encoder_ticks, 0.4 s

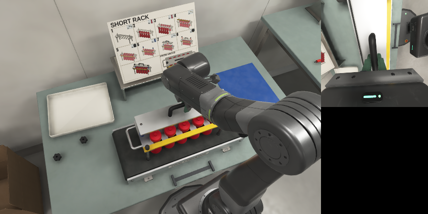R joints -2 14 102 0 64 -79, 421 -55 330, 0 0 -100, -99 17 0, 16. Torso joints 467. Base. Camera 96 255 1082, 43 -26 -87, -50 -86 1
2030,2208,3206,2049,2778,1152,16,467,0,0,2048

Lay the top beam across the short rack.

2028,2211,3207,2050,2774,1149,0,467,0,0,2048
